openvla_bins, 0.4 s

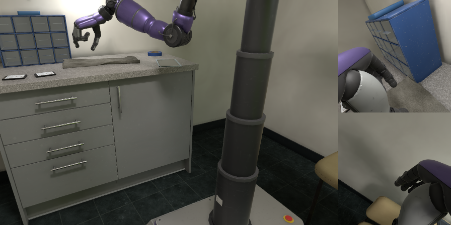R 844 -572 1109, 0 92 39, 89 -18 42, 168, tips 26 -18 216, 37 182 218, 7 183 219, -22 184 213, -49 181 180. L -541 -431 1545, -26 80 54, 95 12 28, 42, tips 26 -34 217, 26 -130 219, 11 -77 130, -17 -70 116, -37 -68 104. Camera 1231, 0 -92 -39

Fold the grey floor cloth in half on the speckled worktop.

128 128 128 128 128 128 255 128 128 128 128 128 128 128 128 128 128 128 128 128 128 128 192 112 153 86 157 150 65 128 128 128 128 128 128 128 128 128 128 128 128 128 128 128
